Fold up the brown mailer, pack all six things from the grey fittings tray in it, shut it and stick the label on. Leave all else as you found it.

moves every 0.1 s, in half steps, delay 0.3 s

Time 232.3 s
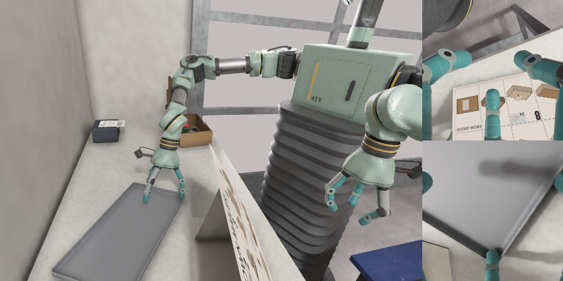C527 R467635407487593465533537587134t500425647i565539646m435537647e486546489 L588593354500600500537500407053t500534647i530483647m470483647e647542317

R481496436498470500500i498497501
R483496436498470500500
R485496436498472500500i498496501
R490498439500472500500m500501499
R493496444500474500500
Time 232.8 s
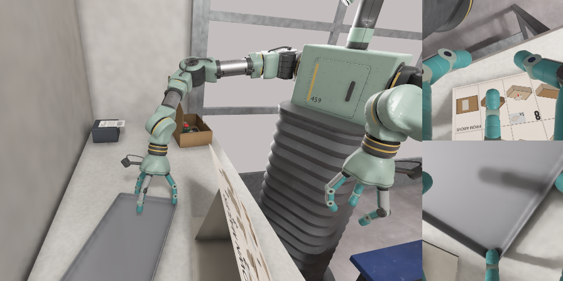C527 R463635396493593464517537591134t500425647i566539646m435537647e487547477 L588593354500600500537501407053t500534647i530483647m470483647e647542317

R496496450498478500500i498497501m500502499
R498496462498482502500
R500498471498486502500i498497501
R501496484i498497501
hold
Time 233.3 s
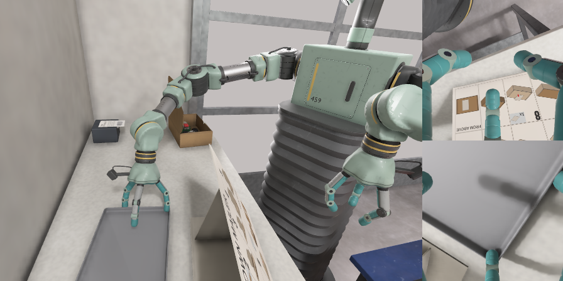C527 R460635383501593463500537593133t500425647i565537647m436537646e491552463 L588593354500600500537501407053t500534647i530483647m470483647e647542317

hold
Rm500501501
Ri498498500
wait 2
Ri499498500
R505496503
